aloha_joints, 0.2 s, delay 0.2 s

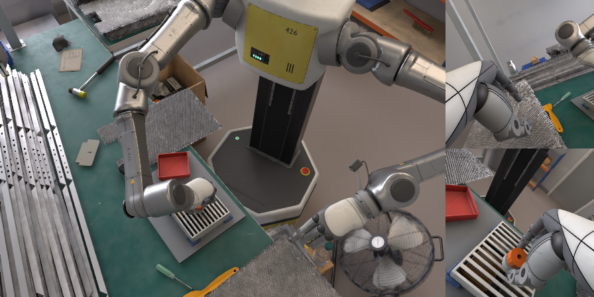R joints 86 21 -96 49 -47 93 52, 591 16 74, 0 -1 -100, -97 23 0, 23, tips 14 23 134, 16 78 135, 7 47 79, -11 44 71. L joints 28 94 -44 128 29 -11 72, 589 307 219, 33 -41 -85, -82 32 -47, 23, tips 14 -23 134, 16 -78 135, 7 -47 80, -11 -43 72. Torso joints 655. Base. Camera 977 303 1026, -51 -28 -82, -51 86 2
[0.480, 1.641, -0.767, 2.228, 0.512, -0.187, 1.256, 0.22, 0.014, -0.023, 0.134, 0.016, -0.078, 0.135, 0.007, -0.047, 0.080, -0.011, -0.043, 0.072, 1.507, 0.361, -1.677, 0.860, -0.812, 1.622, 0.907, 0.22, 0.014, 0.023, 0.134, 0.016, 0.078, 0.135, 0.007, 0.047, 0.079, -0.011, 0.044, 0.071, 0.655, 0.000, 0.000, 0.000]

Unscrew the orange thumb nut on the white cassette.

[0.481, 1.644, -0.768, 2.227, 0.514, -0.184, 1.256, 0.22, 0.014, -0.023, 0.134, 0.016, -0.078, 0.135, 0.007, -0.047, 0.081, -0.011, -0.043, 0.072, 1.438, 0.630, -1.629, 1.259, -0.770, 1.023, 1.665, 0.23, 0.014, 0.023, 0.134, 0.016, 0.077, 0.135, 0.007, 0.047, 0.081, -0.011, 0.044, 0.071, 0.654, 0.000, 0.000, 0.000]
